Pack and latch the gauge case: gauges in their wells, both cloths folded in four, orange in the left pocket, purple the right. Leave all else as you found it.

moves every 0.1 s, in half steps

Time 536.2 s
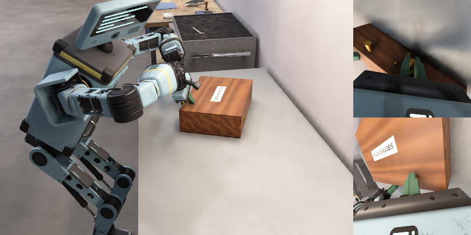C528 R510671611538581545478555420000e456626516 L507687649530580448524546585012e481642753

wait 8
L497484481
L498486484
L498488486
L500490488
L499492490
L501494490
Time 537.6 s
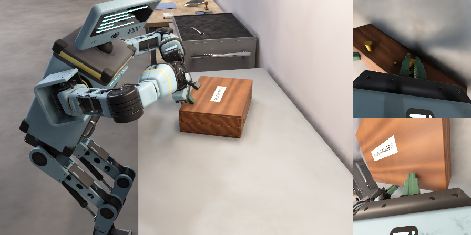C528 R510671611538581546478556420000e456626516 L507687649530580448525547585012e480642753

L501494492
L503496494
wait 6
L501494494
L501494492
L501492490
hold
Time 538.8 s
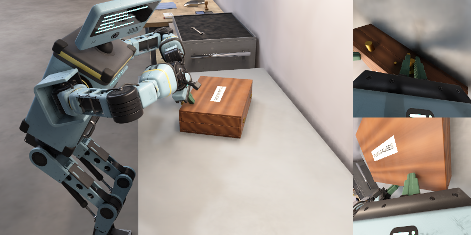C528 R510671611538581546478556420000e456626516 L507687649530579447525547585012e480643754

L500490488
hold
L500488486
L498486484
hold
L499484482
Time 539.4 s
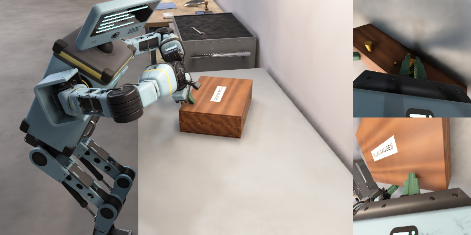C528 R510671611538581546478556420000e456626516 L507687649530580448525546585012e480643753

L497484479
L497482479
L497480477
L495480477
L495478475
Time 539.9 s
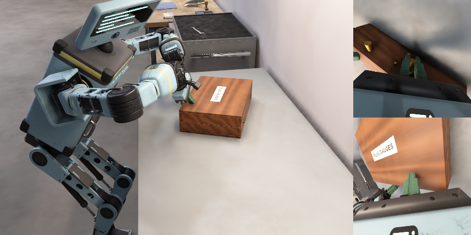C528 R510671611538581545478555420000e456625516 L507687649530580449524546586012e481642753

R501550504
hold
hold
hold
hold
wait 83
